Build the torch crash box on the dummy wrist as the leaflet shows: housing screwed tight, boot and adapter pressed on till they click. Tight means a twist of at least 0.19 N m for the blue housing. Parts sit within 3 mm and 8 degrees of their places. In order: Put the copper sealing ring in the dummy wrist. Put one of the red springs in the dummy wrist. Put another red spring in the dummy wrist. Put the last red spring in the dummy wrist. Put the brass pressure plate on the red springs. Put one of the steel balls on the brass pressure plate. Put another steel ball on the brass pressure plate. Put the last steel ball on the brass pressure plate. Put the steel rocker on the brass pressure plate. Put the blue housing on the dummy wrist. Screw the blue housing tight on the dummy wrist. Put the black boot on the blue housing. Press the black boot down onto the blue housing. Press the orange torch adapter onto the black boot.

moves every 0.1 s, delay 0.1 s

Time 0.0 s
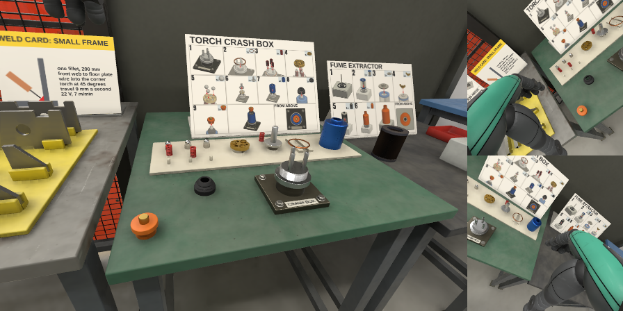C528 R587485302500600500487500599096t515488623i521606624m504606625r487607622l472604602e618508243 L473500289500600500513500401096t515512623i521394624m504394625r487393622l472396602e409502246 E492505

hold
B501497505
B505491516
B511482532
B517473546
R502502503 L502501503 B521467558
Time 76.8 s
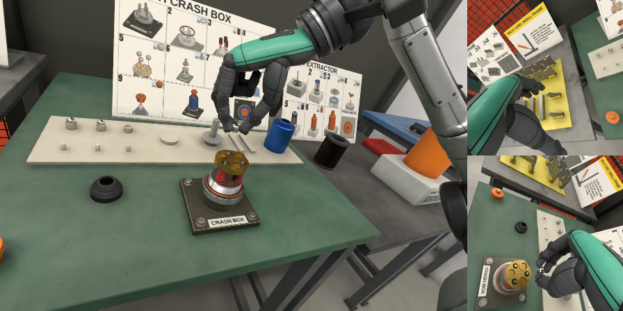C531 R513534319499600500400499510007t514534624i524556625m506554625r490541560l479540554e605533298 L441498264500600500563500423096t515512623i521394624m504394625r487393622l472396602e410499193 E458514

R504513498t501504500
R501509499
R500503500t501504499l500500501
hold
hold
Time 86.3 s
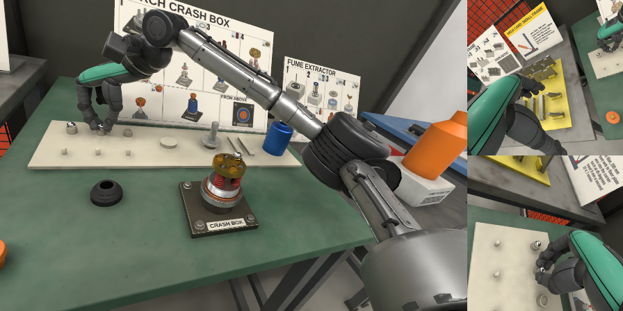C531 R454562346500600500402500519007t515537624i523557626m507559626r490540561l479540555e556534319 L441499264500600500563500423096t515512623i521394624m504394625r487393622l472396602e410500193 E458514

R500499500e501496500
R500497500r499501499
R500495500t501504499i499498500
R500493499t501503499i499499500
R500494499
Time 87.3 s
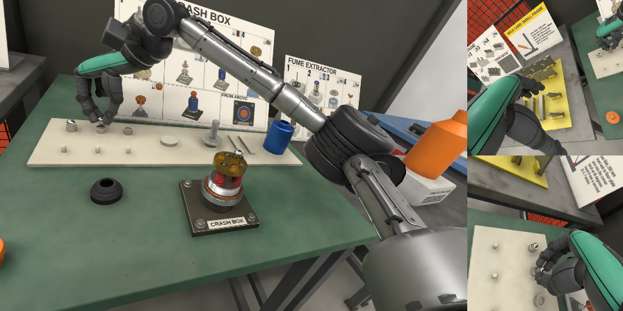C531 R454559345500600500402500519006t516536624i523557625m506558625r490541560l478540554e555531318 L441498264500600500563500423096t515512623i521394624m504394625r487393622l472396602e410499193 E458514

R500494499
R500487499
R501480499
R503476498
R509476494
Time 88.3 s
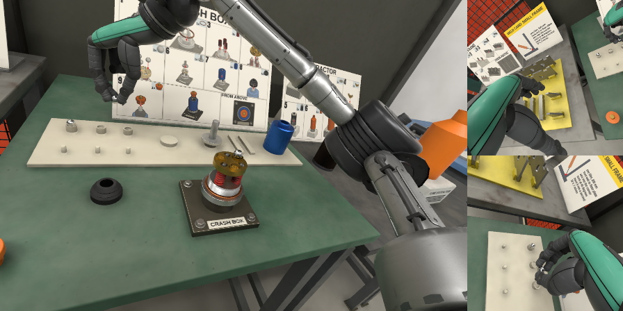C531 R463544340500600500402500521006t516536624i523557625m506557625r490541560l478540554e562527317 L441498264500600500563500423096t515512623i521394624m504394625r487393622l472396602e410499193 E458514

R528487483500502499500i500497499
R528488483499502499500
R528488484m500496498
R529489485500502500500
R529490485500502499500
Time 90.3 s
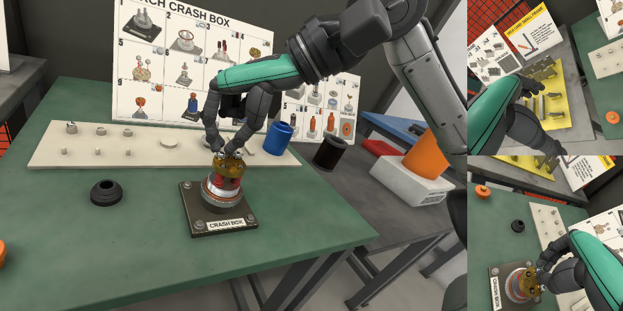C531 R511540314500600500406500533001t514540623i523556625m506556625r490541560l478540554e606534297 L441499264500600500563500423096t515512623i521394624m504394625r487393622l472396602e409500193 E458514

Rt501501500i500498500m500498500
R500496500t501499500i500500499m501500500
R500489499t500494501i500505500m500506500r500500502l501500502
R494487501t500488501i501511500m500511500r500499505l500500502
R486490505500498500500t500488501i501511501m500511501
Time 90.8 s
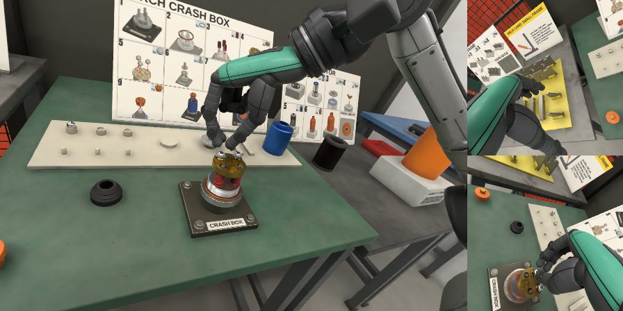C531 R510537314500600500406500533005t515537624i523558625m506558625r490541562l478540556e605534298 L441499264500600500563500423096t515512623i521394624m504394625r487393622l472396602e409500193 E458514

R476494510500496500500l500500502
R469498514500495500500t500496500m500503500e475491518 Le501500500
R465501515500494500500
R463502514501494500500l500500501
R463502513500494500500
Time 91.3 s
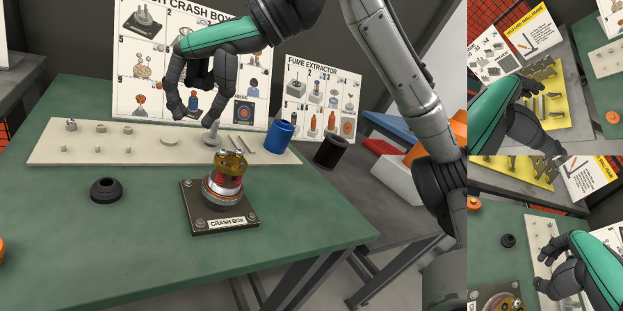C531 R496535320501600500403501525025t515527624i524567625m506567625r490540566l478540558e594528306 L441498264500600500563500423096t515512623i521394624m504394625r487393622l472396602e410499193 E458514

R464501511500495501500
R464501512501495501500l501499501
R464503514501494501500
R465503515500494501500e469494509
R466502514500494500500
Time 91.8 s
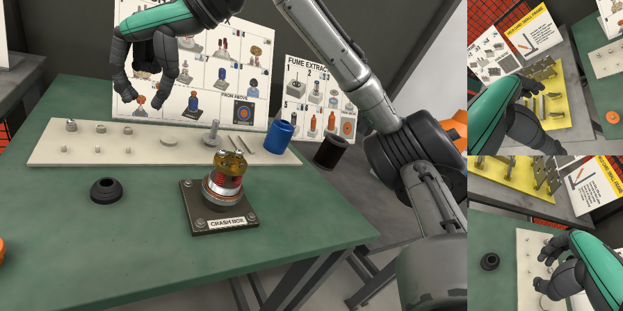C531 R476536327500600500401500514025t515527624i524567625m506567625r490540566l479539560e576526314 L441498264500600500563500423096t515512623i521394624m504394625r487393622l472396602e410499193 E458514

R466500514501495500500
R466499513501495501500
R465501514501494501500
R464503516501494501500
R467509516500496501500
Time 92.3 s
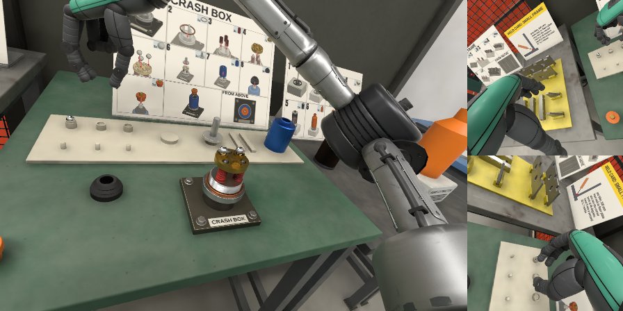C531 R458536334501600500400501504025t515527624i524567625m506567625r490540566l479539560e558522317 L441497264500600500563500423096t515512623i521394624m504394625r487393622l472396602e410498193 E458514

R472514514500497501500e473501498
R476520511 Le499501501
R479525508
R484533506
R489529505e497509501
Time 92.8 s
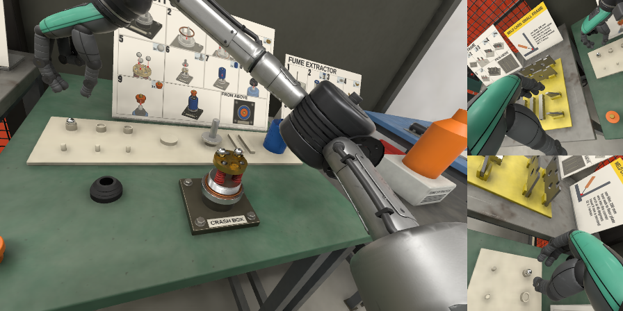C531 R445545341500600499400500500025t515527624i524567625m506567625r490540566l479539560e542526317 L441498264500600500563500423096t515512623i521394624m504394625r487393622l472396602e410499194 E458514

R496525502
R500519500
R500513500
hold
R500501500
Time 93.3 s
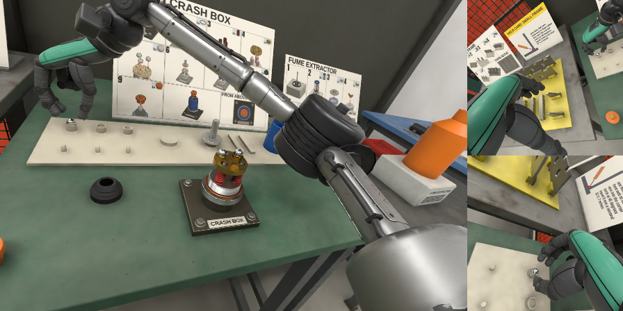C531 R442558342500600500400500500025t515527624i524567625m506567625r490540566l479539560e542530317 L441498264500600500563500423096t515512623i521394624m504394625r487393622l472396602e410499194 E458514

hold
hold
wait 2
R501500499
R502500498
R502501497
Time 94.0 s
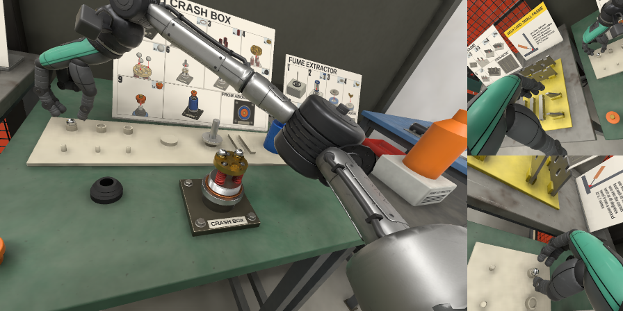C531 R442558342500600500400500500025t515527624i524567625m506567625r490540566l479539560e543530317 L441498264500600500563500423096t515512623i521394624m504394625r487393622l472396602e410499193 E458514

R502503497
R501505498
R500505499
R500505499
R501505499
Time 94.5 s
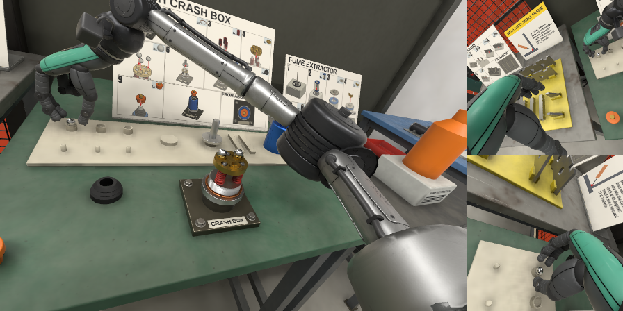C531 R443560341500600500400500500025t515527624i524567625m506567625r490540566l479539560e544531318 L441498264500600500563500423096t515512623i521394624m504394625r487393622l472396602e410499194 E458514

R501504500
R500502500
hold
hold
hold
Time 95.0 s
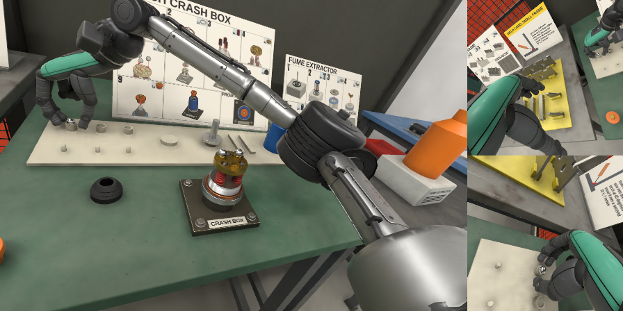C531 R443562341500600500400500500025t515527624i524567625m506567625r490540566l479539560e544532318 L441498264500600500563500423096t515512623i521394624m504394625r487393622l472396602e410499194 E458514

hold
R500500500
R500500501
R499500501
R499500500
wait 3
Rt500505500i500495500m500495500
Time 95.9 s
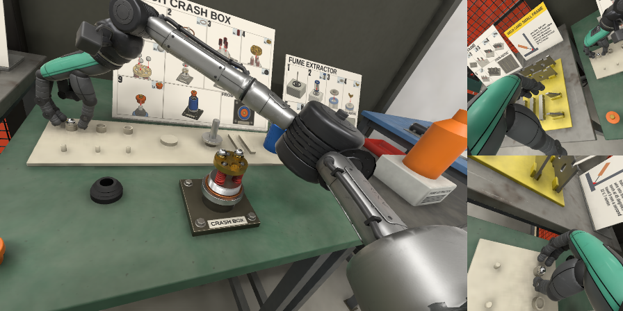C531 R442562341500600500400500500025t515527624i524567625m506567625r490540566l479539560e544532318 L441498264500600500563500423096t515512623i521394624m504394625r487393622l472396602e410499194 E458514

hold
Rt500505500i499495500m500495500
Rt500504500i499494500m500495500
Rt500504500i500495500m500495500
Rt500504500i500494500m500495500
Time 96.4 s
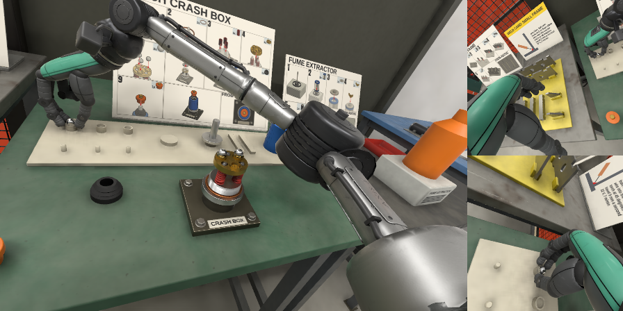C531 R442562341500600500400500500012t515533624i523559626m506560625r490540566l479539560e544532318 L441498264500600500563500423096t515512623i521394624m504394625r487393622l472396602e410499194 E458514

Rt500499500i500494500m500495500
Rt500502499i500499499m500499499
Rt500506498i499498498m500498498r500500499l500500499
Ri499499499m500499499r500500497l500500497
hold
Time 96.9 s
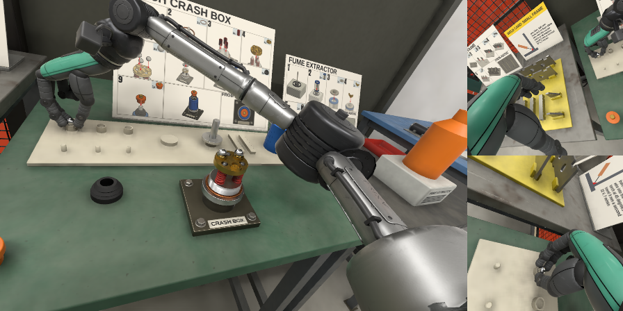C531 R442562341500600500400500500008t515534624i524556625m506558625r490540565l479539559e544532318 L441498264500600500563500423096t515512623i521394624m504394625r487393622l472396602e410499194 E458514

Rm500497499r500500497l501500497
Ri500497499r500501497l501501498
hold
hold
R501499500
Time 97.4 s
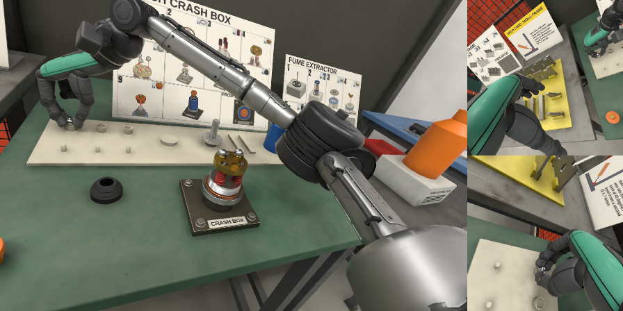C531 R442562341500600500400500500007t515535624i524556625m506558625r490541561l479540555e544532318 L441498264500600500563500423096t515512623i521394624m504394625r487393622l472396602e410499194 E458514

R501497500
R500494500
R500493499
R500494499
R499496499
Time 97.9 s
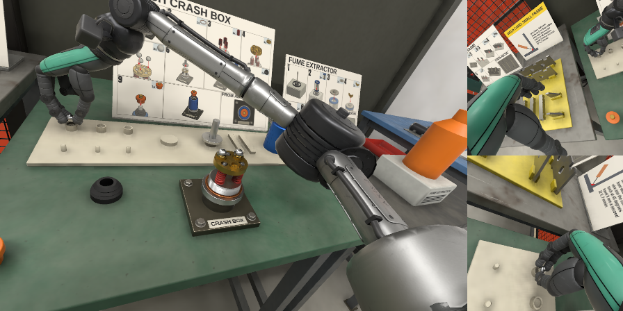C531 R442560341500600500400500500006t515535624i524556625m506557625r490541561l479540555e544532318 L441498264500600500563500423096t515512623i521394624m504394625r487393622l472396602e410499193 E458514

hold
hold
hold
R501493500
R502486501
R502479500
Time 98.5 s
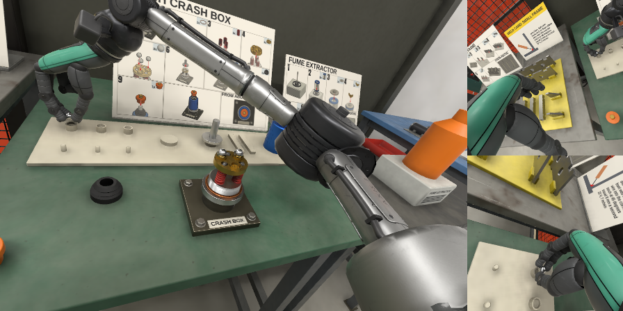C531 R442559341500600500400500500006t515535624i524556625m506557625r490541561l479540555e543531317 L441498264500600500563500423096t515512623i521394624m504394625r487393622l472396602e410499193 E458514

R504475498e499486498
R511475495500499499500
R519478492500498499500t501504499r500501499l500500499
R526484488500497500500
R530487487500496500500
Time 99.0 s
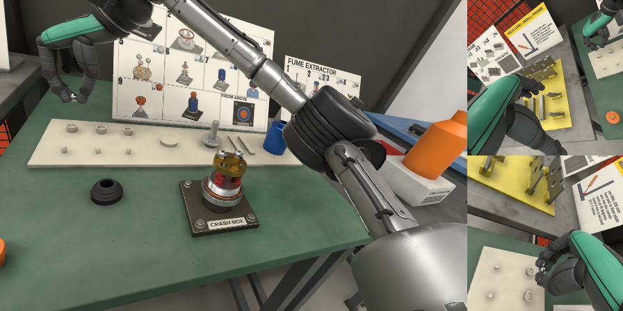C531 R446548339500600500400500498006t515535624i524556625m506557625r490541561l479540555e545527317 L441499264500600500563500423096t515512623i521394624m504394625r487393622l472396602e410500194 E458514

R533490485500496500500
R533490484500496500500
R534489485500496500500
R533488486499496499500e528498497
R533489486499496499500
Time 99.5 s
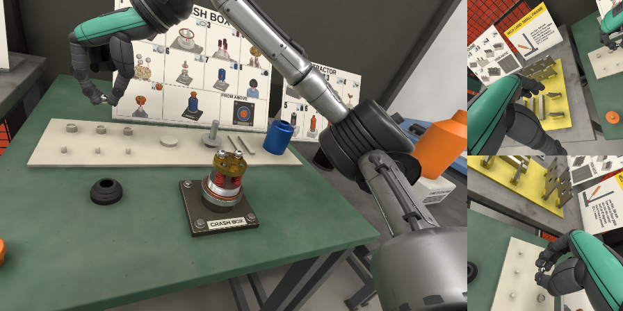C531 R463541332499600501400500492006t515535624i524556625m506557625r490542560l479540554e561527318 L441499264500600500563500423096t515512623i521394624m504394625r487393622l472396602e410500193 E458514

R534489485499496499500
R534488484500496500500
R535489483500496500500
R535492484499496499500
R535495486499495499500
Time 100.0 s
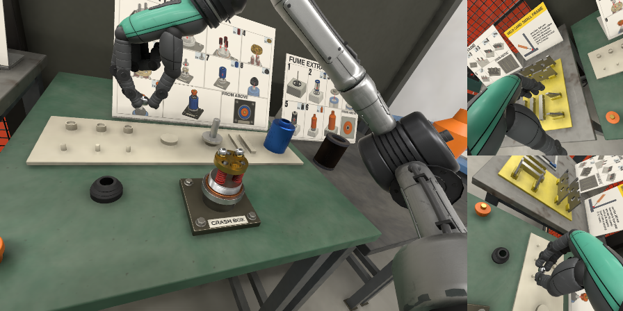C531 R482535323499600501401500485006t515535624i524556625m506557625r490542560l479540554e577527314 L441498264500600500563500423096t515512623i521394624m504394625r487393622l472396602e410499194 E458514

R534496487499495500500e528502489
R534497487499495500500
R535496487500495499500
R536497486500494499500
R536498486499494500500
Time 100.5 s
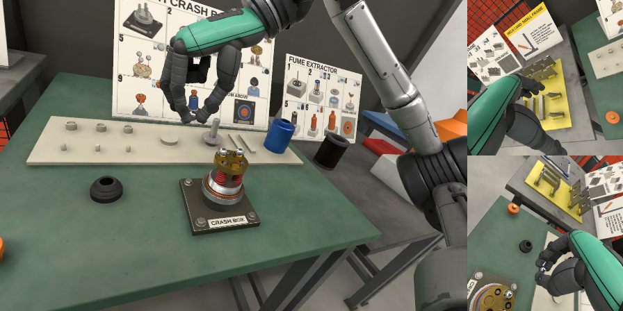C531 R498533317499600501403500477006t515535624i524556625m506557625r490542560l479540554e591529308 L441498264500600500563500423096t515512623i521394624m504394625r487393622l472396602e410499194 E458514

R535500486499495500500
R528505489499496499500
R519511492499497499500
R509514495
R502514498
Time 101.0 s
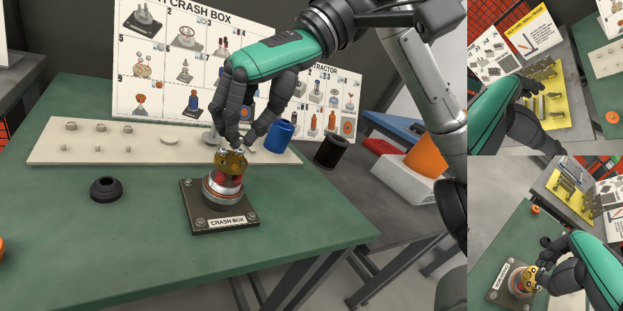C531 R515535310500600500405500469006t516535624i524556625m506557625r490542560l479540554e603533300 L441498264500600500563500423096t515512623i521394624m504394625r487393622l472396602e410499194 E458514

R500509500
R500503500
hold
hold
R500500500
R501501500
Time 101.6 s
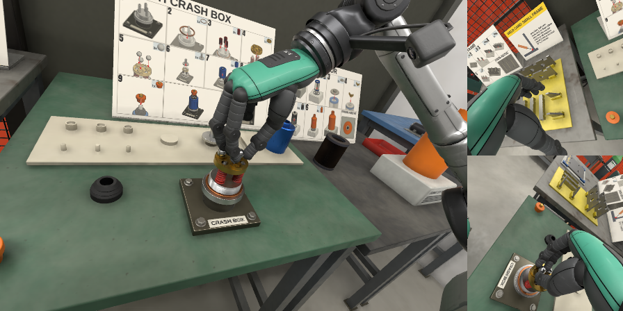C531 R516539309500600500405500468006t516535624i524556625m506557625r490542560l479540554e605534298 L441498264500600500563500423096t515512623i521394624m504394625r487393622l472396602e410499194 E458514

R501502500
R501503499
R501503499
R501503500
R501503500
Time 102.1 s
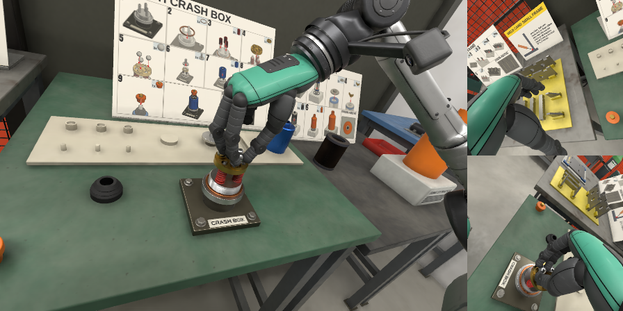C531 R517540309500600500405500468006t516535624i524556625m506557625r490542560l479540554e606534297 L441498264500600500563500423096t515512623i521394624m504394625r487393622l472396602e410499194 E458514

R501504500
R500503500
R500502500
R500499500
R500499500
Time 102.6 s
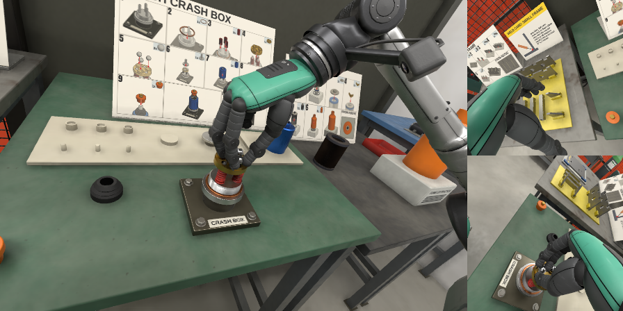C531 R517542310500600500405500469006t516535624i524556625m506557624r490542560l479540554e607535297 L441498264500600500563500423096t515512623i521394624m504394625r487393622l472396602e410499194 E458514

hold
hold
hold
hold
R500500499
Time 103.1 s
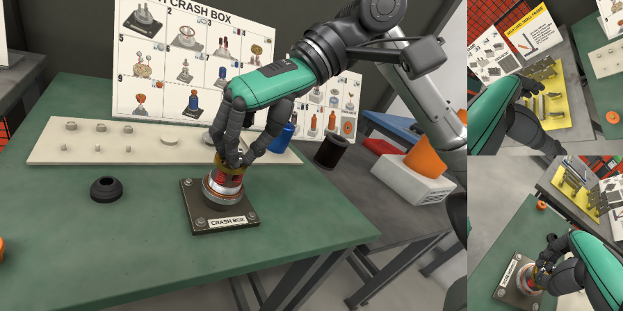C531 R517541309500600500405500468006t516535624i524556625m506557625r490542560l479540554e607534297 L441498264500600500563500423096t515512623i521394624m504394625r487393622l472396602e410499194 E458514

hold
R500501499
R500502499
hold
R501499500
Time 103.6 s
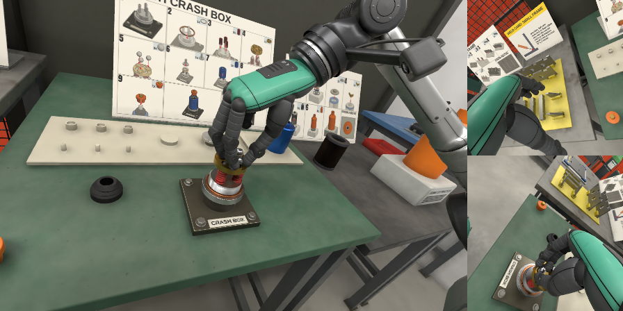C531 R517542309500600500405500469006t516535624i524556625m506556624r490542560l479540554e607534297 L441498264500600500563500423096t515512623i521394624m504394625r487393622l472396602e410499194 E458514

hold
R500500500
hold
hold
hold
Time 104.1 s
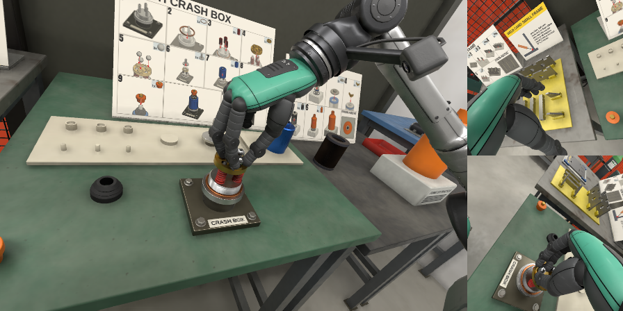C531 R517541309500600500405500468006t516535624i524556625m506557625r490542560l479540554e607534297 L441498264500600500563500423096t515512623i521394624m504394625r487393622l472396602e410499194 E458514

Rt500503499
Rt500501500i500499500m500499500
Rt500499500i500501500m500501500
Rt500499500i500502500m500502500
Rt500498500i500503500m500503500
